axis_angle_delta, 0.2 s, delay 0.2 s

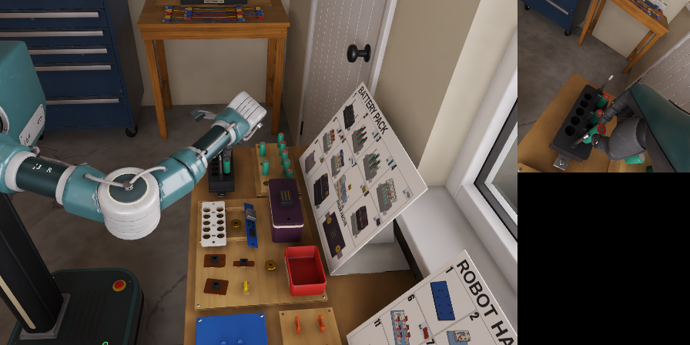R 541 87 104, -14 0 -99, -4 100 0, 5, tips 15 32 125, 16 59 126, 6 45 62, -10 43 56, -22 42 51. Camera 563 -749 758, 6 75 -65, 100 -6 2

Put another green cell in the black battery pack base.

position: 0.0 0.0 -0.5; rotation: 0.87 0.33 -0.37 0.1; gripper: 0.0; thumb: 0.2 1.9 -0.6; index: 0.2 -1.7 -0.6; middle: 0.0 0.0 0.0; ring: 0.0 0.0 0.0; little: 0.1 -0.1 0.1
